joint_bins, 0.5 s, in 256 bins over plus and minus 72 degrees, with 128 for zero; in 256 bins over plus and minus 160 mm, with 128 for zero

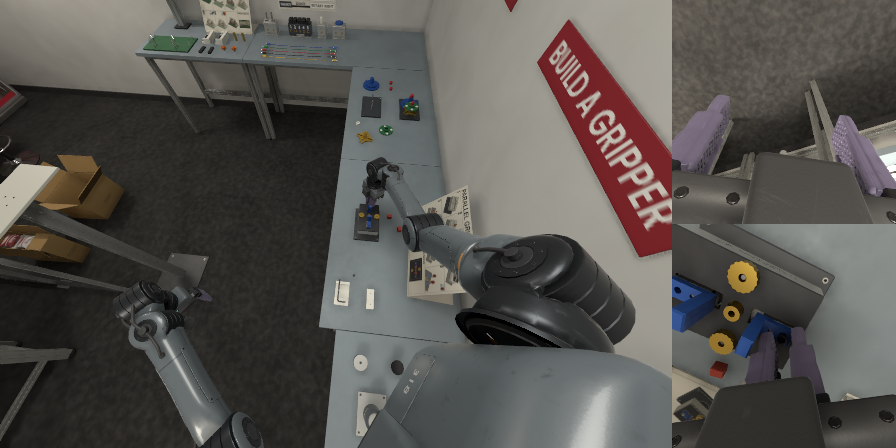R joints 22 22 38 44 -27 -81 -85, 429 -575 977, -7 10 -99, 92 -37 -10, 15. L joints 28 -4 -7 70 0 -99 7, 587 173 1117, 0 0 -100, 0 -100 0, 94. Torso joints 738. Base. Camera 200 -49 1851, 29 -35 -89, -77 -64 0

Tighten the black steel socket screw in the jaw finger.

129 133 123 120 114 134 103 0 128 128 128 128 128 128 128 255 128 128 128 128
